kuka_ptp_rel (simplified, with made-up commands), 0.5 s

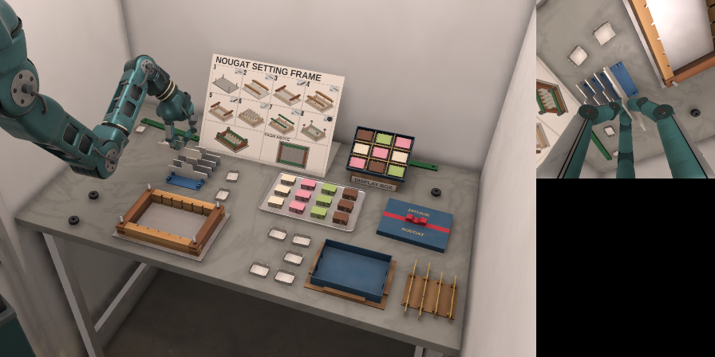R joints -25 27 92 -35 -96 -128, 531 137 149, 0 0 -100, -79 62 0, 1, tips 0 -8 152, 10 6 153, -7 4 152. Torso joints 787. Base. Camera -198 -873 1012, 57 53 -63, 68 -74 0

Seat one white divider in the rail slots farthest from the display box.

PTP_REL {A1 -0.02, A2 0.12, A3 0.34, A4 -0.04, A5 -0.36, A6 -0.24}
GRIP(0.0)
SET_torso({t1 1.3})
